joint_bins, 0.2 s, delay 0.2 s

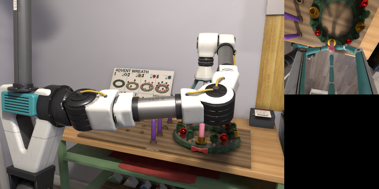R joints 119 80 -86 88 -87 115 -67, 466 -500 1026, 0 0 -100, -26 -97 0, 33, tips 0 -23 199, 20 11 199, -20 11 199. Torso joints 247. Base. Camera -540 -656 1371, 89 38 -25, 39 -92 -1

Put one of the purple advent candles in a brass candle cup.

154 111 100 128 143 123 155 54 128 127 128 128 128 128 128 128 128 130 128 128 128
